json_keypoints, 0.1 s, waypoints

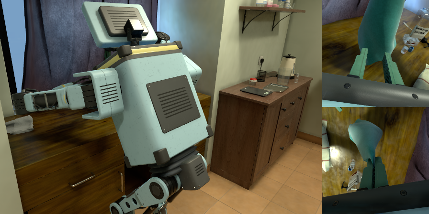R 577 -163 1103, 16 5 -99, 93 32 17, 2. L 502 -53 930, 61 -72 -34, -76 -65 0, 30. Base. Camera -731 745 1399, 63 -69 -36, -73 -69 4
{"right": {"points": [557.6, -168.9, 1220.8, 567.0, -166.6, 1100.7, 587.4, -159.6, 1104.4]}, "left": {"points": [428.7, 33.0, 970.8, 482.9, -69.1, 929.9, 520.9, -36.7, 929.9]}, "base": [0.0, 0.0, 0.000]}

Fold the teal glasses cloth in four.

{"right": {"points": [557.9, -167.0, 1221.0, 567.9, -165.3, 1101.0, 586.8, -159.8, 1104.3]}, "left": {"points": [427.9, 32.2, 970.1, 482.1, -69.8, 929.2, 520.1, -37.4, 929.2]}, "base": [0.0, 0.1, 0.000]}
